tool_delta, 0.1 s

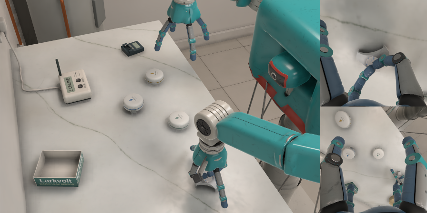R 59 559 831, 0 100 0, 34 0 -94, 126, tips 0 -73 123, 72 0 123, 0 72 123, -72 0 123. L 120 784 544, 1 100 0, -94 1 -34, 0, tips 0 7 110, 94 0 110, 0 -6 109, -94 0 111. Camera 811, 0 70 72, 100 0 0

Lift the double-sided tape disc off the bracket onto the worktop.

L500500500500500500506t500503501i502500499m500496502r498500498
